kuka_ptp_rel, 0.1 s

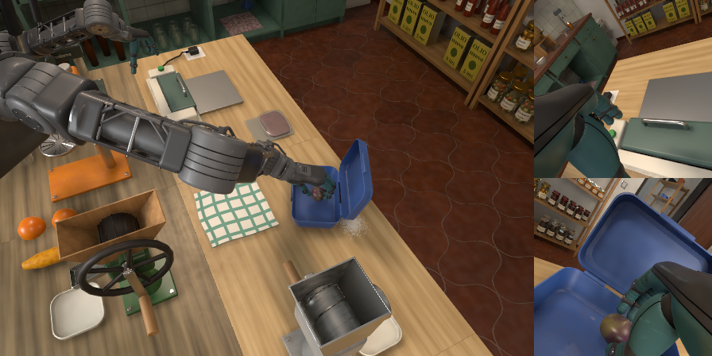R joints 9 87 -55 97 11 -60 126, 384 -684 909, 12 -27 -95, 36 -88 30, 38, tips 15 21 124, 21 74 125, 4 73 125, -12 68 122. L joints 49 15 -60 105 18 -98 62, 523 -17 1077, 0 0 -100, -100 0 0, 96, tips 15 12 123, 21 -106 124, 4 -106 125, -13 -107 122. Torso joints 479. Base. Camera -285 -836 1790, 57 27 -77, 42 -91 0

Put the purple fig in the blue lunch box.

R: PTP_REL {A1 -0.11, A2 -0.98, A3 -0.08, A4 -0.83, A5 -0.66, A6 0.05, A7 0.15}
R: GRIP(22.8)
R: SET_thumb({thumb_x 0.1, thumb_y -2.9, thumb_z 1.0})
R: SET_index({index_x 0.5, index_y 2.2, index_z 0.7})
